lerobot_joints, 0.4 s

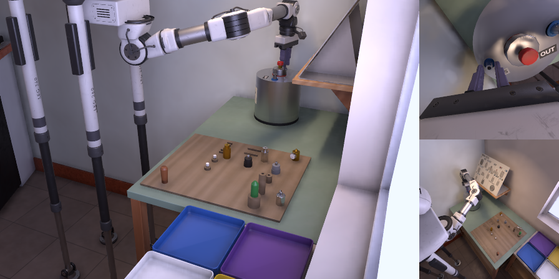R joints -11 105 -96 70 -74 90 98, 669 450 221, 0 0 -100, -31 -95 0, 24. Torso joints 666. Base. Camera 1095 -1257 741, -37 81 -46, 91 41 0
{"j1.pos": -11.0, "j2.pos": 105.2, "j3.pos": -96.2, "j4.pos": 70.2, "j5.pos": -73.6, "j6.pos": 89.6, "j7.pos": 98.1, "grip.pos": 22, "t1.pos": 666.2, "forward.pos": 0.0, "left.pos": 0.0, "turn_left.pos": 0.0}

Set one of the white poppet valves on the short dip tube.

{"j1.pos": -6.0, "j2.pos": 110.3, "j3.pos": -92.0, "j4.pos": 74.3, "j5.pos": -69.8, "j6.pos": 93.7, "j7.pos": 96.9, "grip.pos": 26, "t1.pos": 666.2, "forward.pos": 0.0, "left.pos": 0.0, "turn_left.pos": 0.0}
